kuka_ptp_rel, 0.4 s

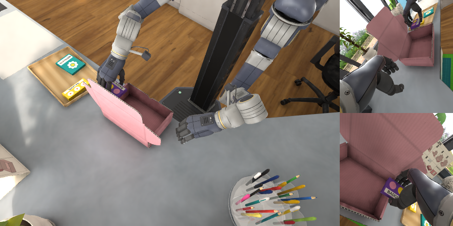R joints 43 47 -67 105 28 -86 33, 521 -155 879, 0 0 -100, 100 10 0, 48, tips 15 15 124, 21 78 125, 4 78 125, -12 78 122, -27 74 109. L joints 4 27 15 107 34 -107 -46, 478 187 901, 10 -10 -99, -69 71 -14, 45, tips 15 -17 125, 21 -77 126, 4 -77 125, -12 -77 121, -28 -79 109. Torso joints 531. Base. Camera 807 282 1554, -45 -26 -86, -65 75 11

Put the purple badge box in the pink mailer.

R: PTP_REL {A1 -13.24, A2 1.38, A3 -0.63, A4 -1.94, A5 -5.14, A6 -3.29, A7 11.08}
R: GRIP(33.7)
L: PTP_REL {A1 0.01, A2 0.07, A3 0.00, A4 0.04, A5 0.01, A6 -0.09, A7 0.05}
L: GRIP(45.0)
